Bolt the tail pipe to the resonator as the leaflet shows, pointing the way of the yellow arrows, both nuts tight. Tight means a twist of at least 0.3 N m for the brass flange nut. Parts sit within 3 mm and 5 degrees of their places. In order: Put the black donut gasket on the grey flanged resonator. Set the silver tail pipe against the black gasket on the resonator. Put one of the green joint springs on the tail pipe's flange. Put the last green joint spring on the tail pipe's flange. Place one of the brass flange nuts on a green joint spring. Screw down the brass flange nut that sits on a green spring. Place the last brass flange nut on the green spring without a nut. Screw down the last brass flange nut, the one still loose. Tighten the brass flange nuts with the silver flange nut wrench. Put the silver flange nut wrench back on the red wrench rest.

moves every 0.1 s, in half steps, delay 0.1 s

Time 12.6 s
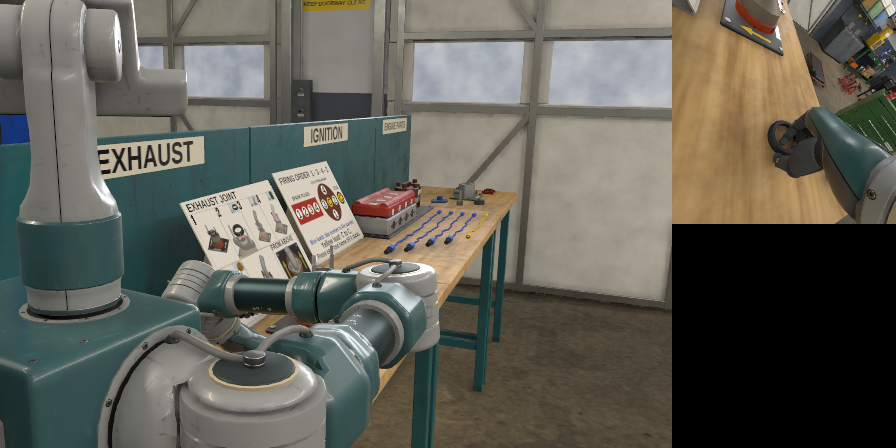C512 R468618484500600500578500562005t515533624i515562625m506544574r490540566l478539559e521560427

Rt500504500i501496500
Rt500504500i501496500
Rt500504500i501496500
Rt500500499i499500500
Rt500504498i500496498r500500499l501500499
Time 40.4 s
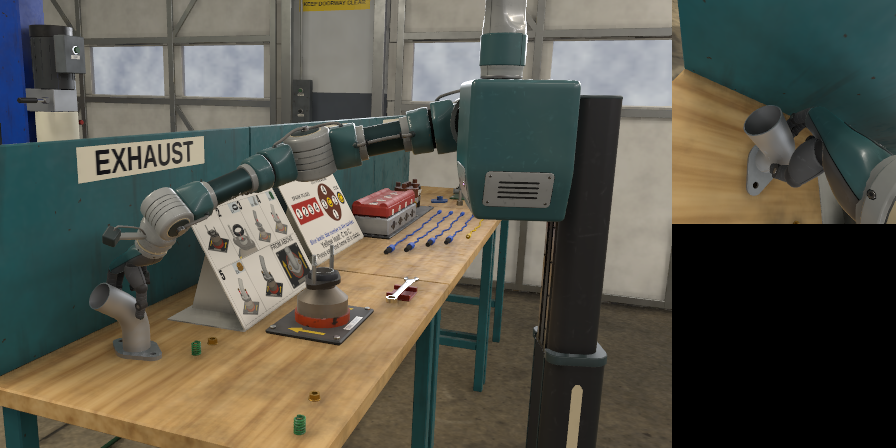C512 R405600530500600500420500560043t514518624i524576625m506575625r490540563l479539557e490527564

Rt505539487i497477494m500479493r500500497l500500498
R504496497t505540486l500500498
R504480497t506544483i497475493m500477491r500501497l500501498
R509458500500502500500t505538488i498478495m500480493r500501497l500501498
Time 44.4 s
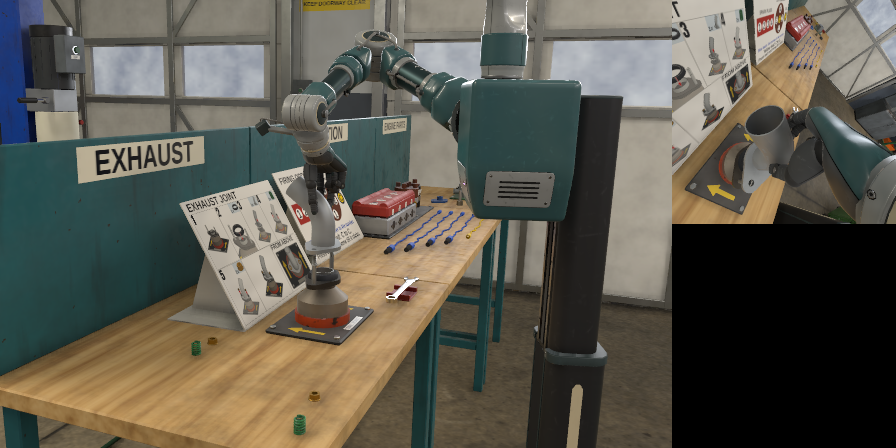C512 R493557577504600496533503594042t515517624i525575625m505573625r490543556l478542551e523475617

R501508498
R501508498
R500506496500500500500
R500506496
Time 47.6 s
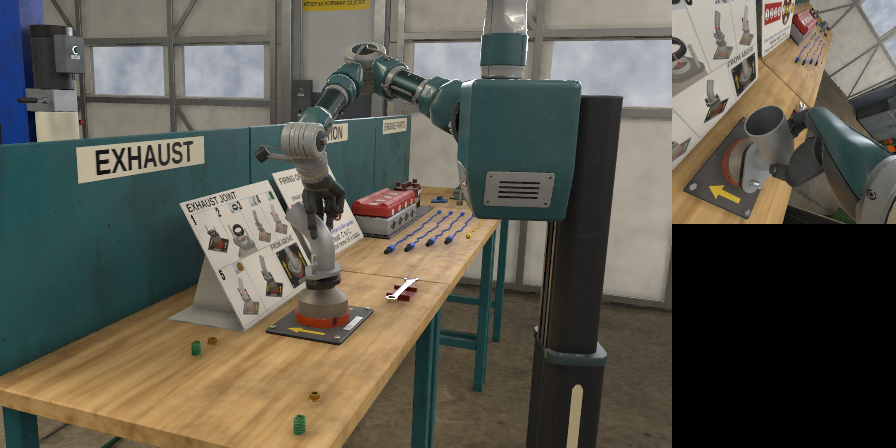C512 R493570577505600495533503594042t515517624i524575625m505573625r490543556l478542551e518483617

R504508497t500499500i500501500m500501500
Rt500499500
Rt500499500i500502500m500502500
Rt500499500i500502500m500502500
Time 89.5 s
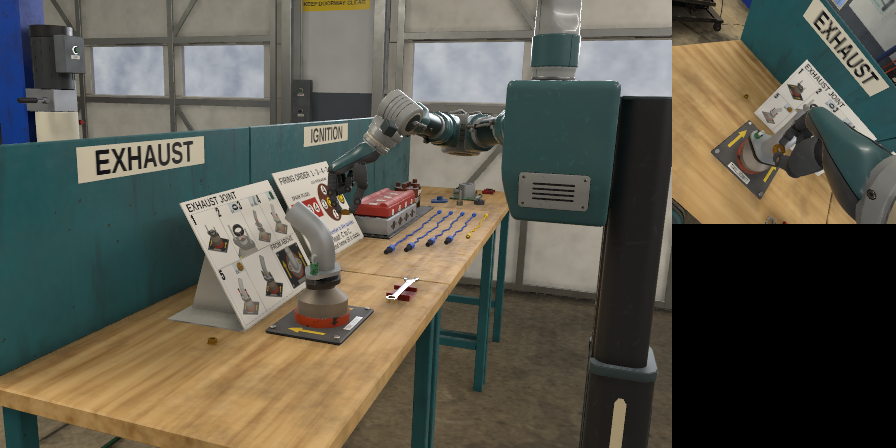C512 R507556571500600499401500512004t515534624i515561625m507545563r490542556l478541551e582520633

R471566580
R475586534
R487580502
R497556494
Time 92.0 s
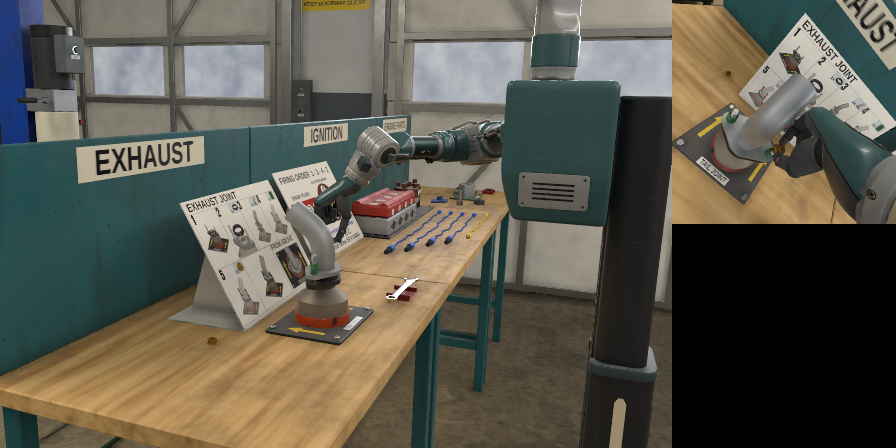C512 R501576587505600499401505516004t515534624i515561625m507545563r490542556l478541551e589526634

hold
R501502498
R503506499
R502510501503500499500
R503510499
R502510496
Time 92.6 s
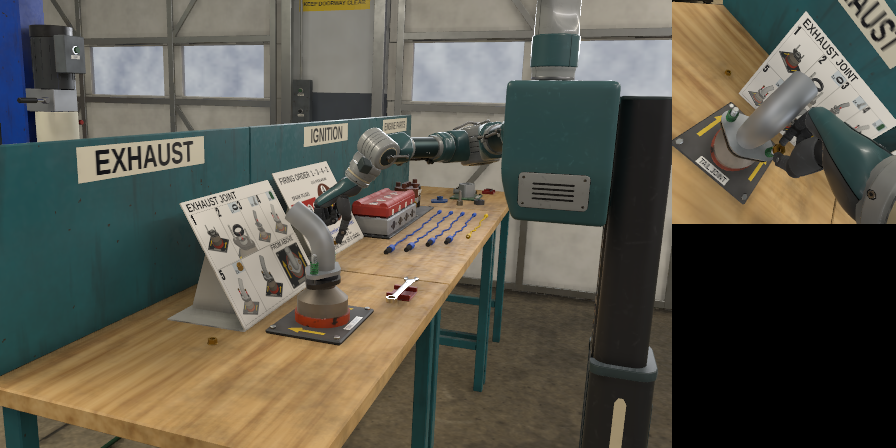C512 R501577588505600499401505516004t515534624i515561625m507545563r490542556l478541551e589527634

R502510496
R502510496
R502510496
R502508496
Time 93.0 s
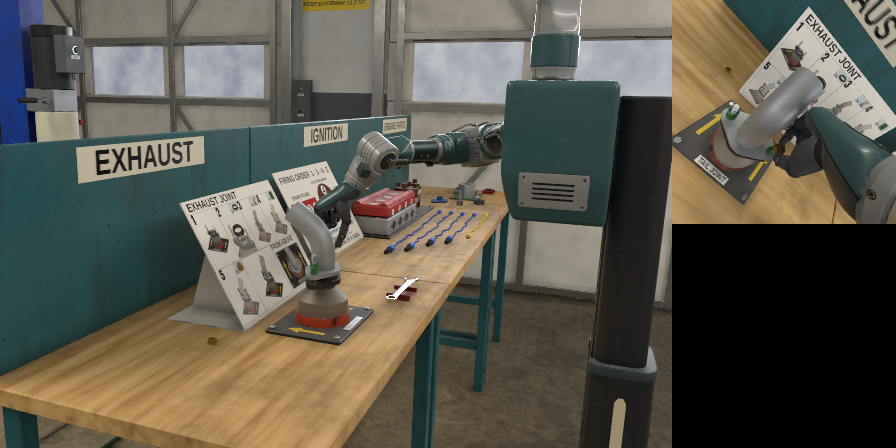C512 R501579588506600500401505516004t515534624i515562625m507545563r490542556l478541551e589528633

hold
hold
R502498496
hold
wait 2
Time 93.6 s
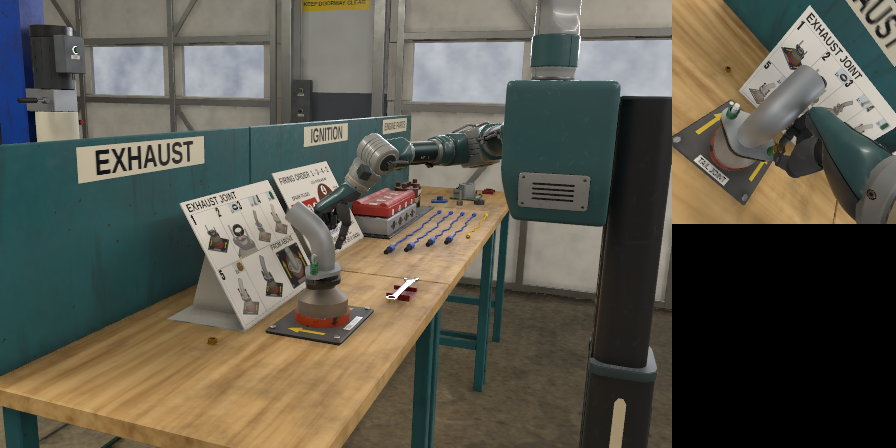C512 R501580588505600500401505516004t515534624i515562625m507545563r490542556l478541551e589528633

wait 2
R502500496502538501500
R502500496504578500500
R502500496505600498500
R502500496505602498500
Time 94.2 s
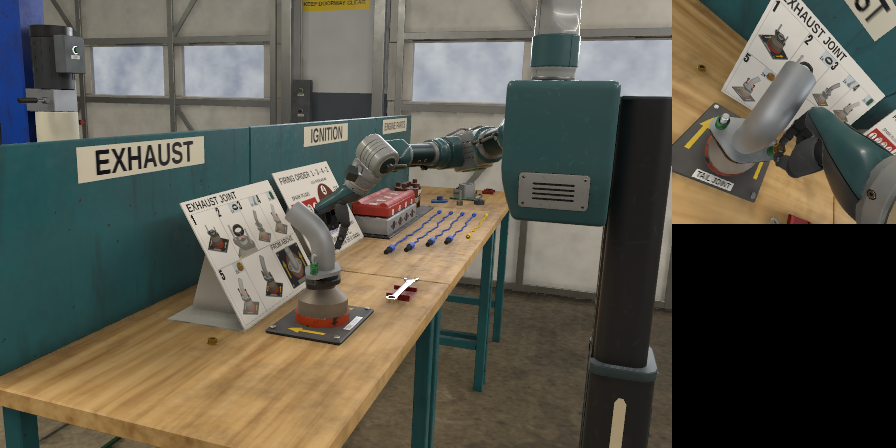C512 R501580588505600499412505547004t515535624i515562625m507545563r490542556l478541551e585530632

R502500496507600499500e409506466
R504500497507594499500e410476469
R504498497505562498500
hold
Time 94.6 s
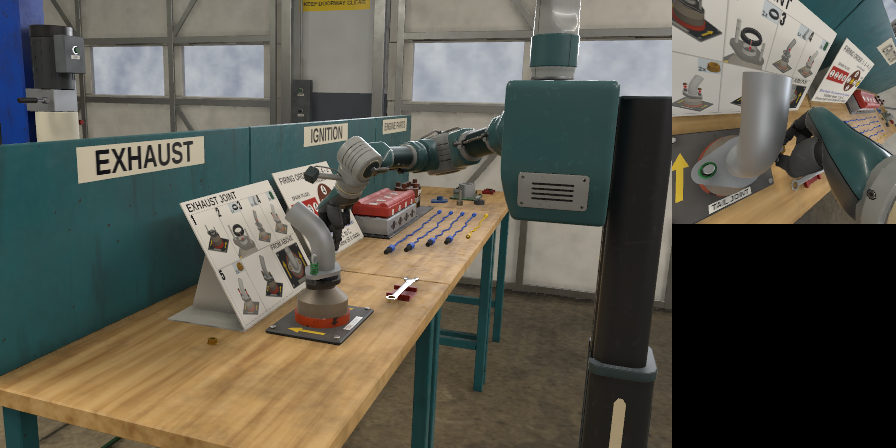C512 R500580588505600499454503589004t515535624i515562625m507545563r490542556l478541551e568532625

R504498497501506498500
hold
hold
hold
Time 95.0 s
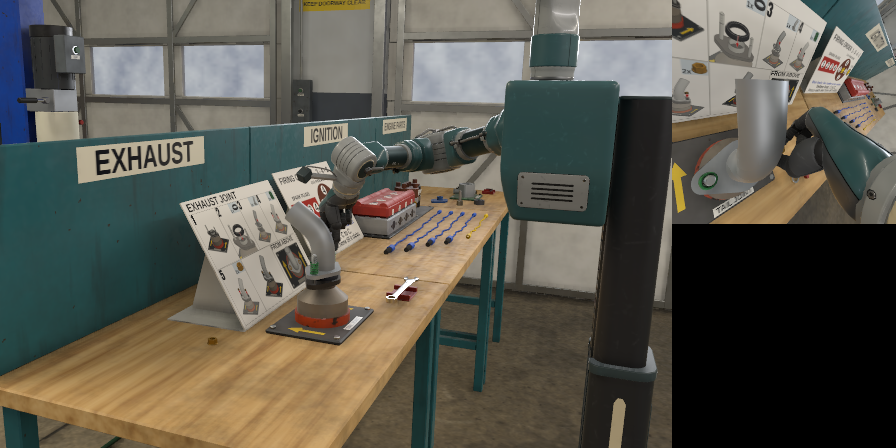C512 R501580588505600500465502594004t516535624i515562625m507545563r490542556l478541551e564531624

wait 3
R502498496500496500500t501505499i501494499
R502498496501488503500t500501500i500499500e507482508
R504498497501458507500t500499500i500501500e537462529
R505498498499424511500t500498500i500501500
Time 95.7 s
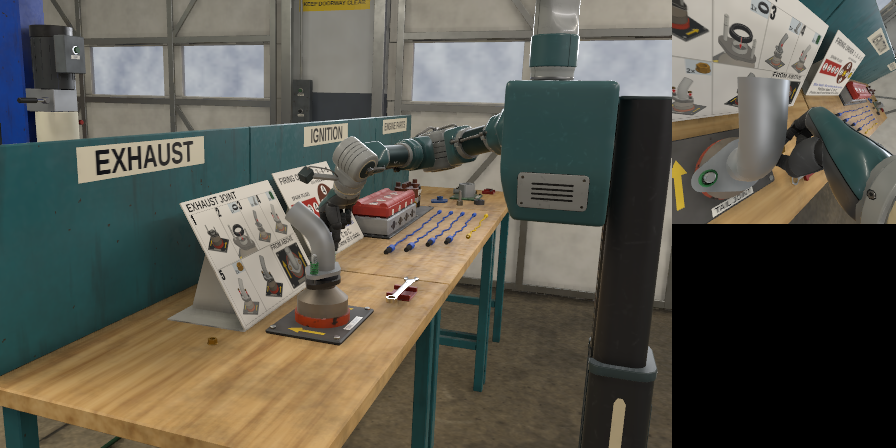C512 R501580587504600500460502592005t516534624i515563625m507545563r490542556l478541551e565530624

R507500499495404513500t500498500i500502500
R504500500494400515500t500498500
R503500499493400514500
R501498498492408511500i500500499
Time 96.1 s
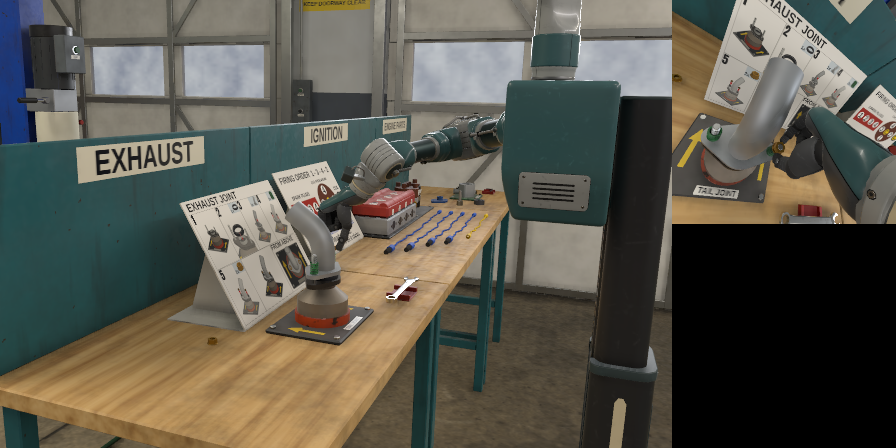C512 R501580588497600498413498549009t516532624i515566625m507545563r490542556l478541551e582523633

R498496499494440508500
R498496499496474507500i501499499
R499498497498494504500i500499500
Rt500497500m500499504r500500503l500500502
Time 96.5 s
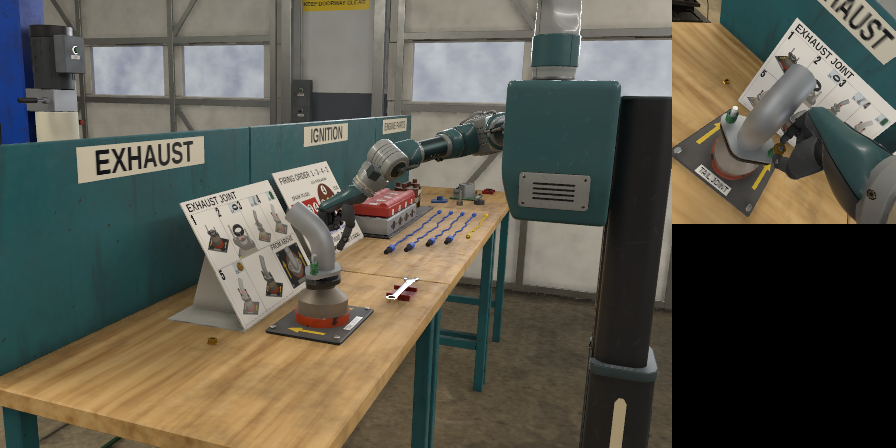C512 R501580588494600492401495516009t516531624i515566624m507545563r490542556l478541551e595520635

Rm500500506r500499504l500499503
Rt499502501i500498501m499499511r500498510l501498508
R500498496m499500508l501498507
R498498495499522497500i500497500
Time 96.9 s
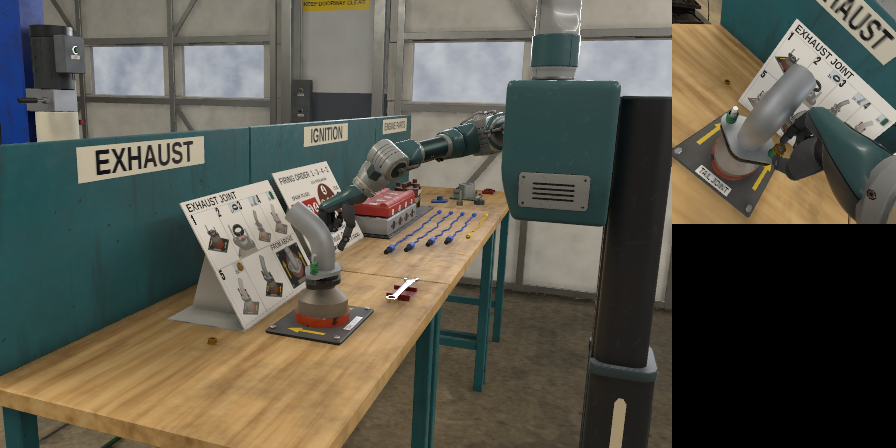C512 R501580588494599492401495516009t515530625i515565625m506543571r490540563l479540556e595520635

R498500495497562494500t500504499i500496499r500500501
R500500496495594493500t501511497i501489497m500500498r500500498l500500499
R499500497495606493500t500503499i500499500m500500501r500500499l500499500
R501500498496608491500t502507498i501494499m500500499l500500499
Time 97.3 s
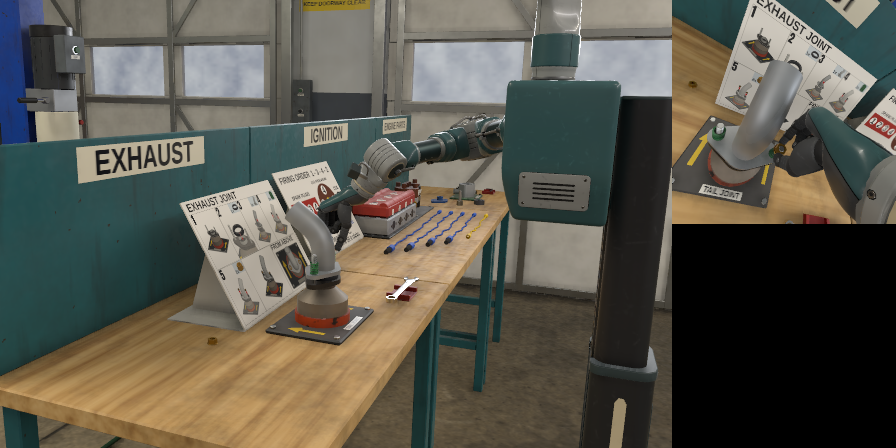C512 R501580588494599491418500558004t514534624i515563625m506544573r490540565l479539559e588523634

R501500498494610490500t502513496i502489497m500500497r500500498l500500498
R502498496496588491500t503515495i502487496r500500497l501500497e421518465
R502498496498546495500t502514496i501489496m500500497l501501497
R504498497501514498500t502512497i501490497m500500497r500500497
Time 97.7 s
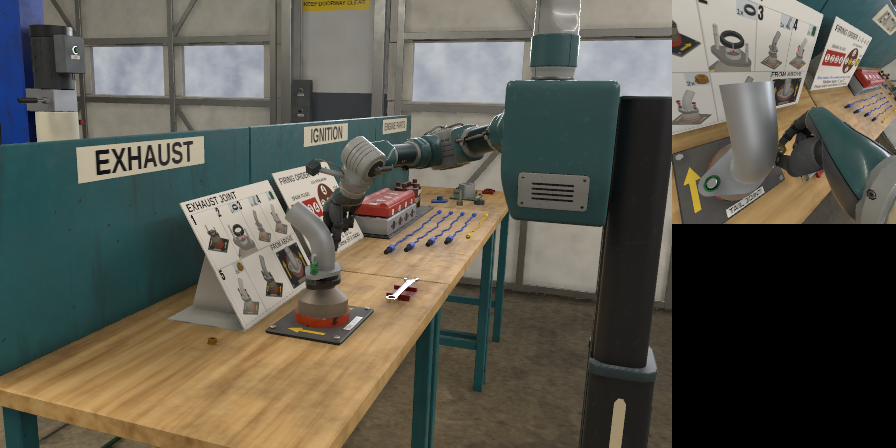C512 R500580587494599491471506595004t514534624i516562625m506544571r490540563l479539557e570529627

Rt502511497i501491497m500500497r500500497l500501498
Ri501492498m500500497l500500498
Rt501507498i501494499
R501500498500498500500t500502499i500498499m500500501r500500501l500500501
R501500498500490500500t500499500i500500499
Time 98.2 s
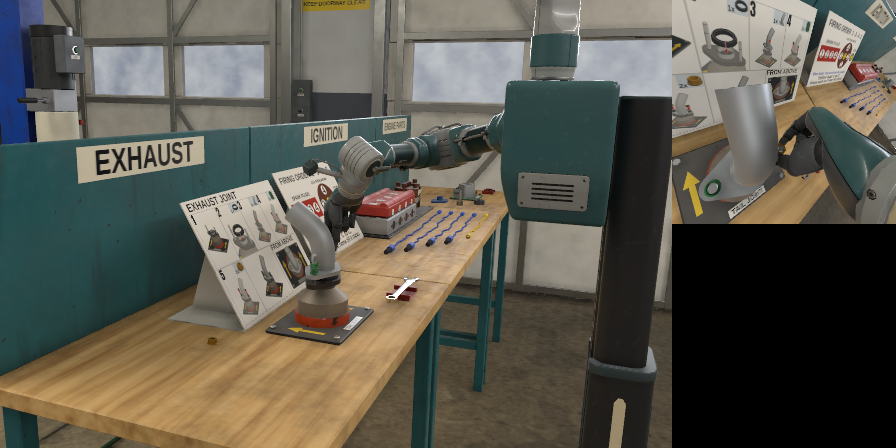C512 R501580588494599492473506596004t515534625i515562625m506544567r490540560l479540554e568529626

R501500498503456504500t500499500i500501500
R501500498505420507500t500498500i500502500
R504498497507398508500t500498500i500502500
R504498497507392508500t500496500i500504500
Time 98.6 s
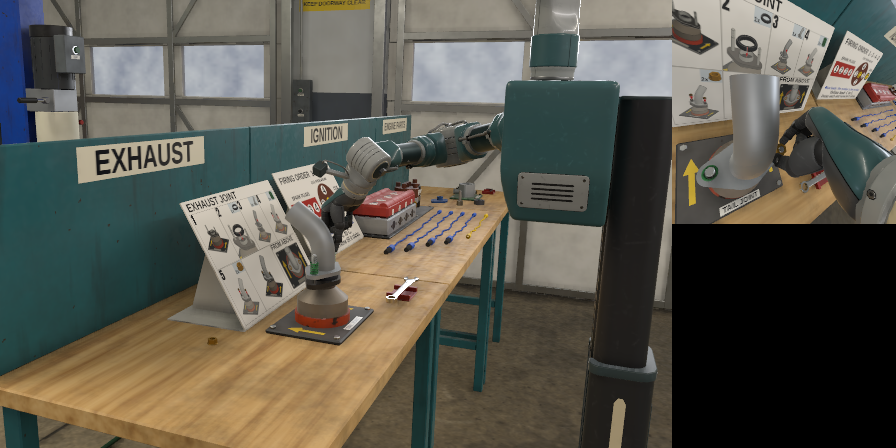C512 R500580588494599492455505589006t515532625i515564625m506544569r490540561l479540555e575527630

R502498496506392510500
R499498497506400510500t500498500
R498496499503434508500t500498500i499500500m500500502r500500502l500500502
Ri500498500m500499503
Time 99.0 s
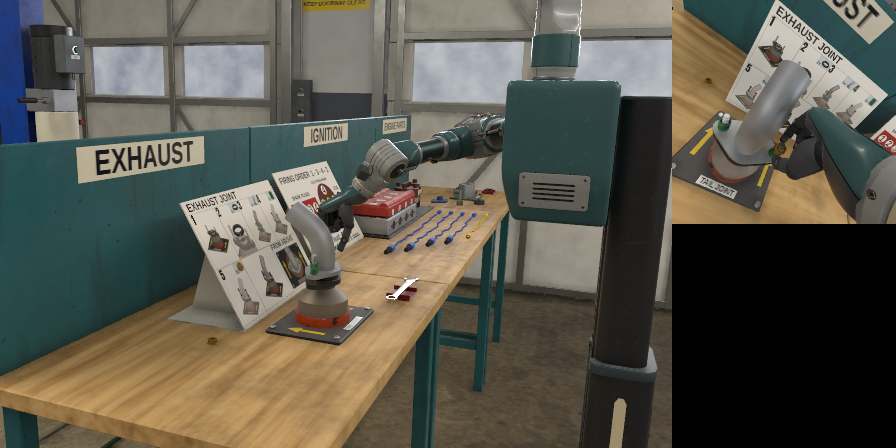C512 R501580588495600493404497528012t515529625i516568625m506544569r490540561l479540555e592521635

R500498496499494502500m500499504r500500502
Ri500499500r500500502l500500502
Rm500500502r500500502
Rm500501502r500500502
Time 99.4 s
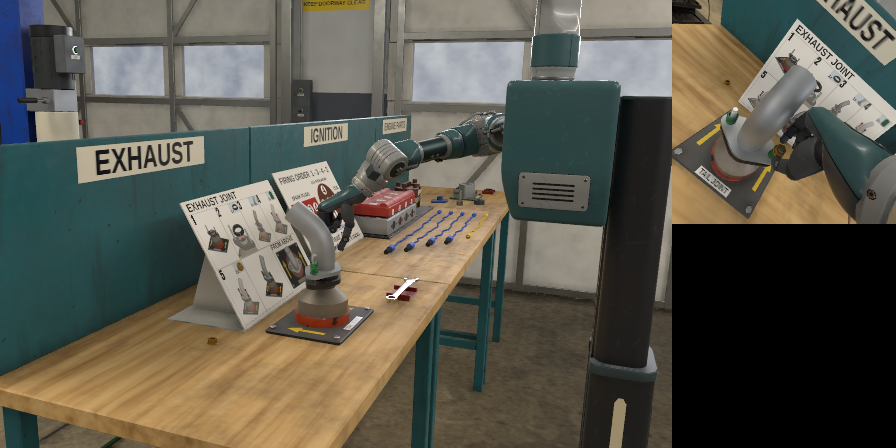C512 R500580588494599492401495516012t515527625i515566625m506543572r490540564l478540558e595520635

hold
R501500498l500499501
Rr500500501
R502500496
R502500496l501500500
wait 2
Rt500506500i500496500
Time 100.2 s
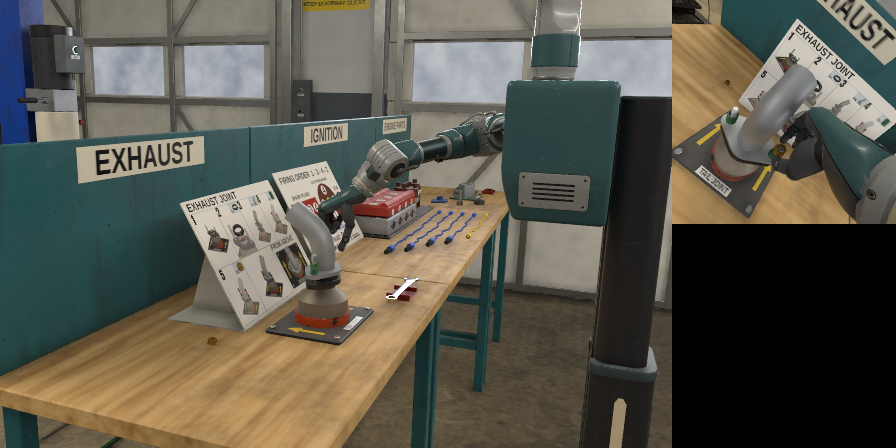C512 R501580588494599492401495516013t515527625i515567625m506544574r490540566l479539559e595521635

hold
Ri500495500
Rt500504499i500497499
Rt501512496i502489497m500500498r500501498l500500498
Rt502518493i503484494m500500497r500500497
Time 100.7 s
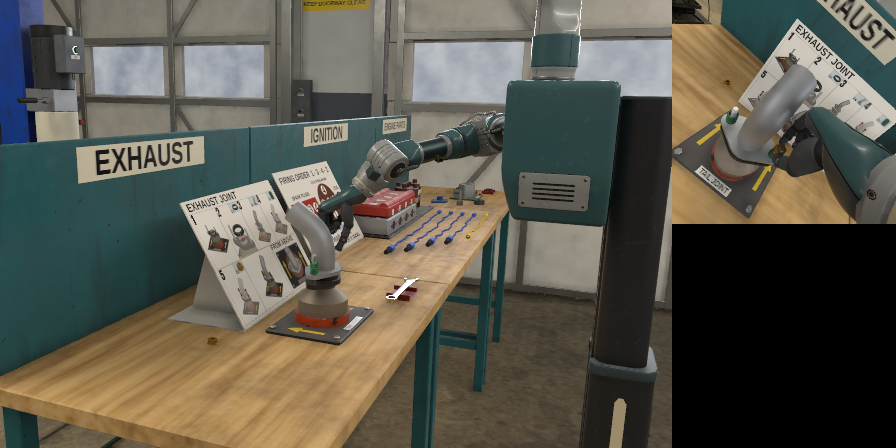C512 R501580588494599492401495516006t515532625i515563626m506544574r490540566l479539559e595521635

R501500498499522497500i503484494l501500497
R502500496497564494500t501517494i502483494m500500497r500500497e458510494
R502498496495596493500t502519493i503481493m500500497r500500497l501500497
R502498496495608493500t502522491i503478491m500500497
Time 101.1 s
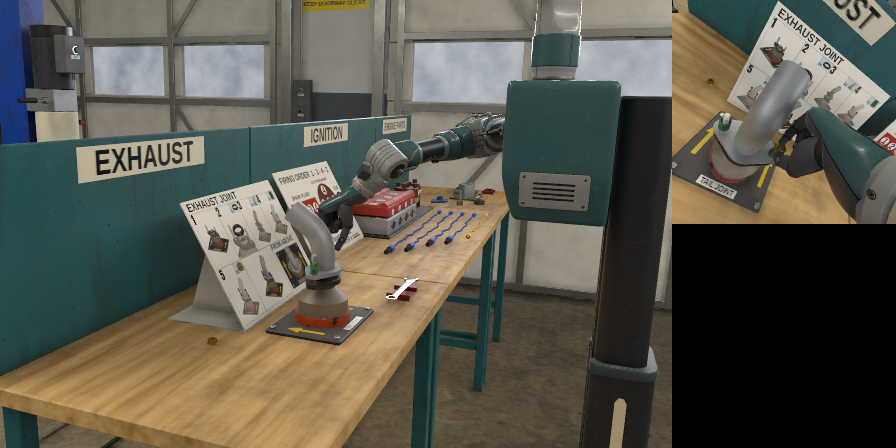C512 R501580588494599491409498542003t515535624i516561625m506544571r491540563l480539556e592522635

R501498498496610491500t503522492m500500497r500500497l500500498
R502498496494612490500t503520492i502481492m500500497l500500498
R504498497496588491500t503519493i503483494m500500497r499500497l500500498e422510468
R504498497498546495500t503518493i503485494m500500497r499501497l500501498
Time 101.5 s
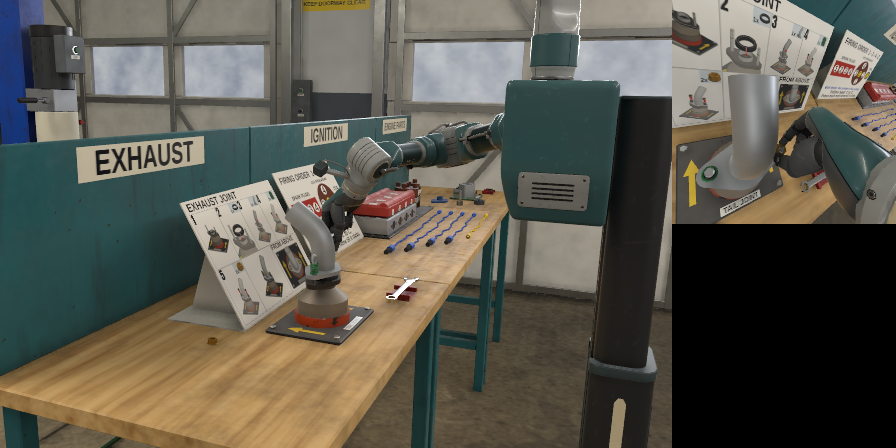C512 R500580588493599491455505589003t515534624i516560624m507544567r491540560l479539554e573527629

Rt503517494i502485495m500500497
Rt503516494i502486495m500501498l500501499
Rt502517494m500501498r500501499l500501499
Rt501513496i502490497
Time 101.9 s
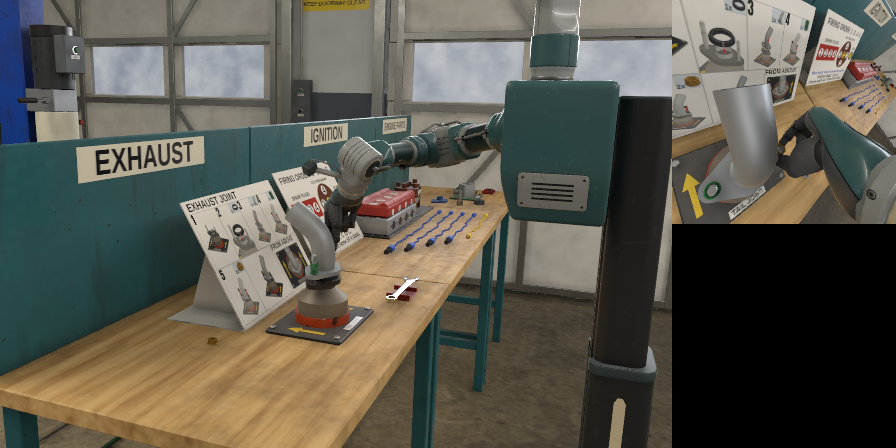C512 R501580588494599492474506596004t516534624i516560624m507544564r490541557l479540552e568527627

Rt500504499i501496499m500499500
R502500496500490500500t500499500i500501500m500499501r500499501l500499501
R502500496503456504500
R502500496505418507500t499498500i499502500
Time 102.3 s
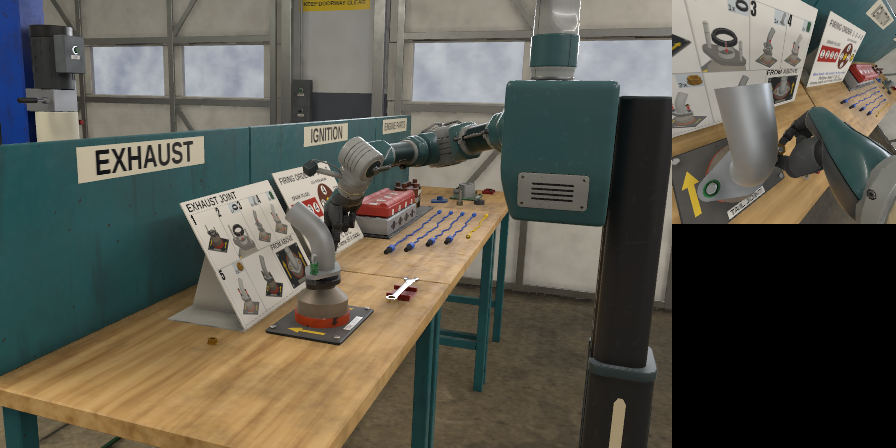C512 R500580588494599492469506595006t516533624i516562625m507544563r490541557l478541552e568527627

R504500497507396508500t500498500i500502500
R502498496507390508500t500497500i500502500
R500498496506390510500t500498500
R500498496504398509500
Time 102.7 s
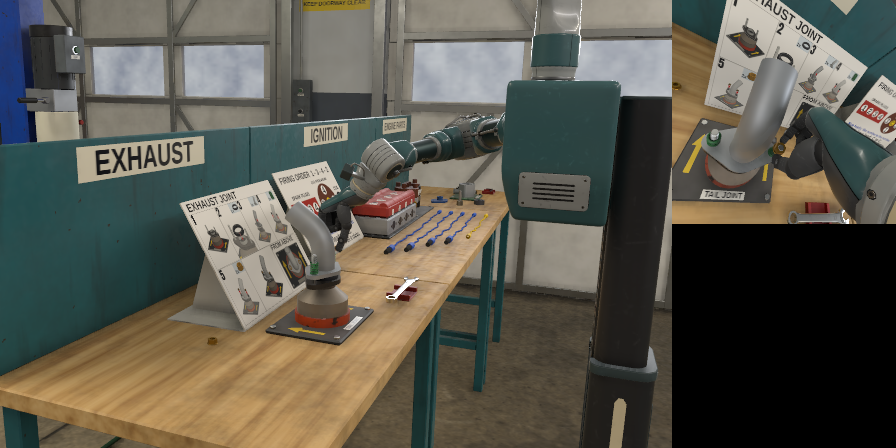C512 R501580588495600493415500553010t516530624i515565625m507544564r490540558l478540552e584523633

R501498498503434508500
R498496499502472505500t500499500m500500501
Rt500498500m500500504r500500503l501500502
Rt499498500m500500506
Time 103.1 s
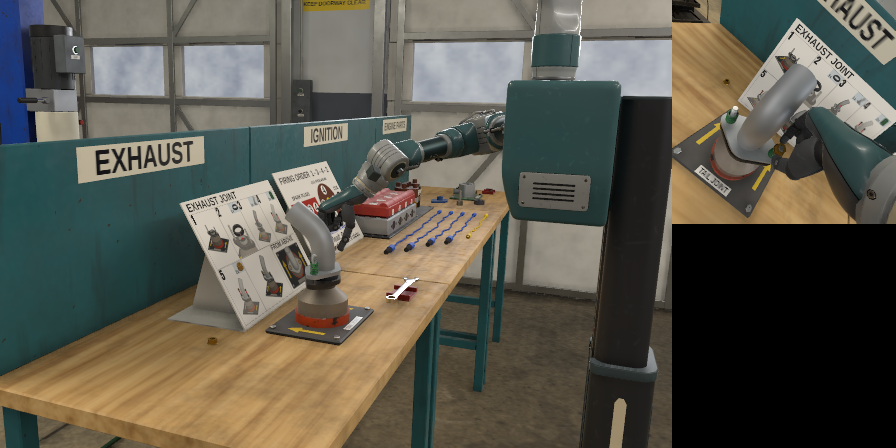C512 R501580588494600492401495517010t516529624i515565625m507544564r490540558l478540552e595519635

R502500496m500498505r500499504l501499505
Rt499505500i500497500m499500507r500500506l500499506
hold
hold
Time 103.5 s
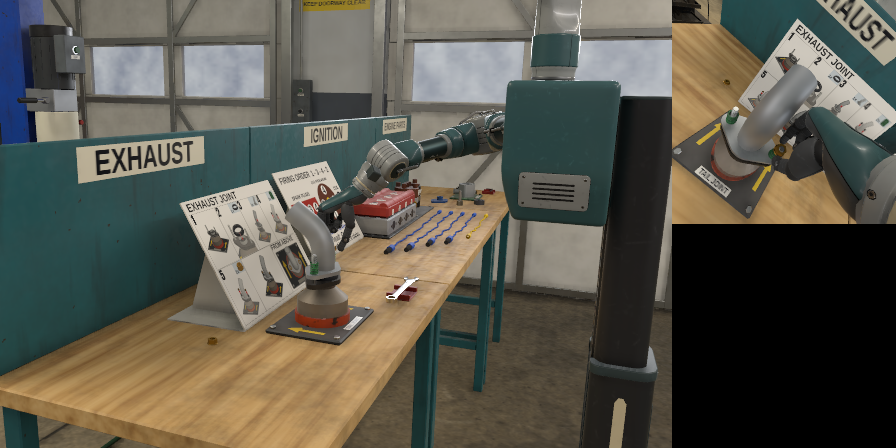C512 R501580588494600492401495516011t515528624i516565625m507542570r490539562l479539557e595520635

Rt500500499
Rt501513496i501488496m500500499r500501499l500500499
Rt503527489i504475489m500500497r500500497l501500497
Rt505536482i507466482
Rm500500497r500500497
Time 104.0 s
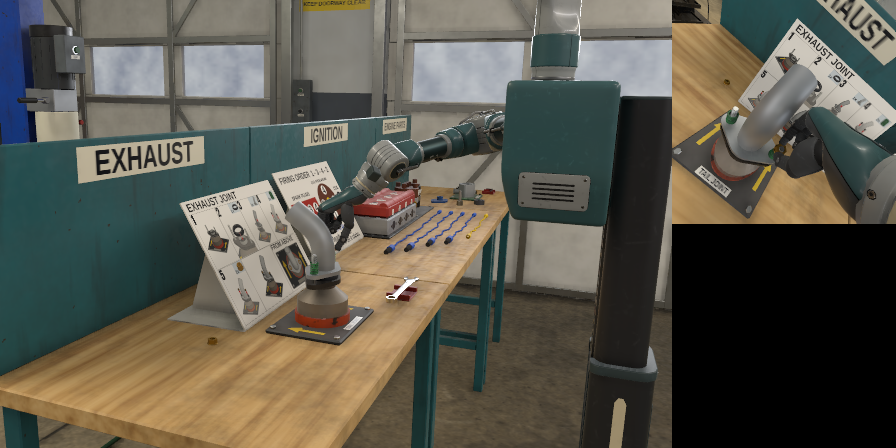C512 R501580588494600492401495516002t515535623i516561624m506543572r490540564l479539558e595520635

R501500498498520499500t504533483m500500497r500500497l501501497
R499500497496558495500t504531484i506469484m500500497e461510493
R499500497495588493500t503529486i505471486m500500497r500500497
R499500497494600490500t503526488i505473488m500500497r500500497l500500498
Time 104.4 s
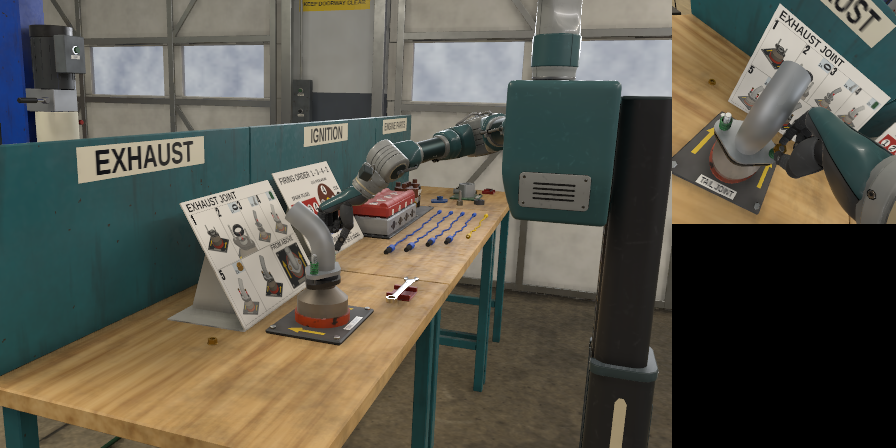C512 R501580588494599492408498540002t515536623i516561624m506544569r490540561l479540555e592521635

R501500498494602490500t504524490i503476490m500500497l500500498
R501500498496602491500t506522491i502478491m500500497r500501498l500500498
R503500499497582492500t507521492i501480492m500500497l500501498
R504500497498544495500t508521492i499482492m500501498r499501499
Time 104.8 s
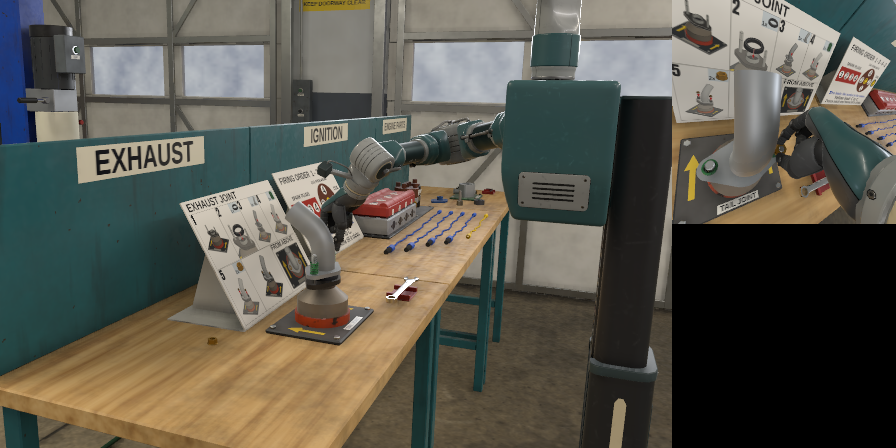C512 R500580587493599492456504589001t512535623i518559624m506544565r491540558l479540552e574526630

R505500498t507519493i503485494r499501499
Rt505517494i502487496m500501499l500501499
Rt503516494i502488496r500501499
Rt501512496i501491497
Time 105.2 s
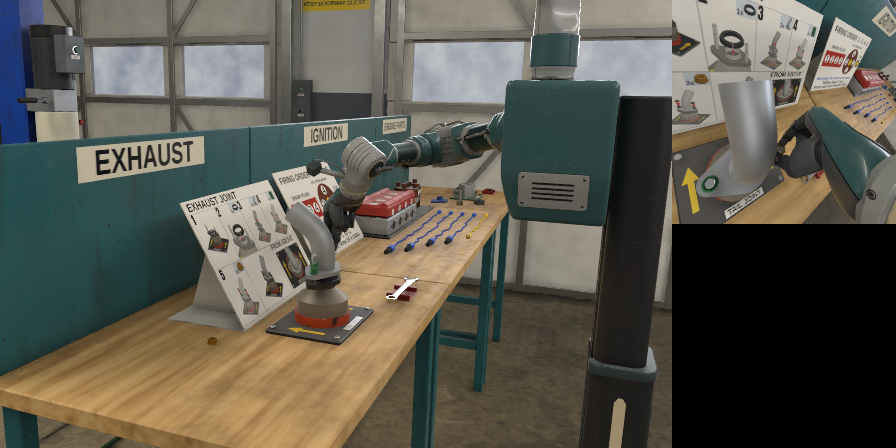C512 R501580588494599492466506594004t517534624i516560624m506545563r490542557l478541551e570527628

R500500496500498500500t500504499i501496499
R502500496500490500500t499500500i500499500m500500501r500499501l500499501
R502500496503458504500t500499500i501500500
R502500496505424507500t500498500i500501500
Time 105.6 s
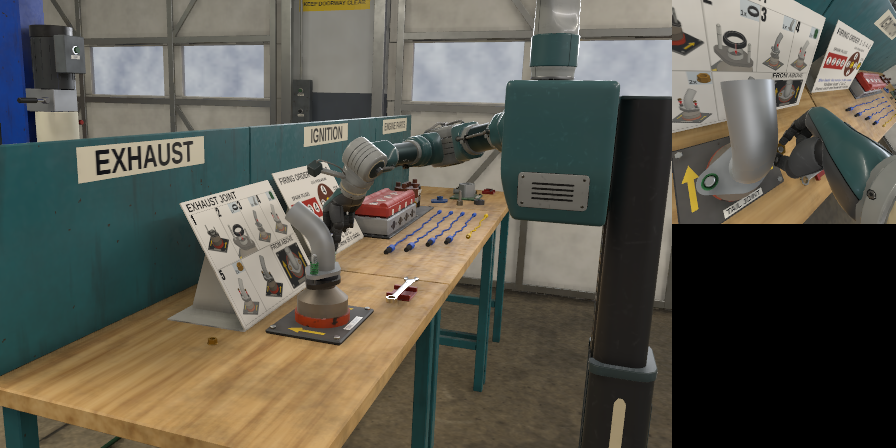C512 R500580588494599492462505592006t517533624i516562625m506545563r490541557l478541551e570527628

R504500497505404507500t500498499i500501499
R504498497505400507500t500498500
R502498496506398510500
R500498496506406510500e575468517
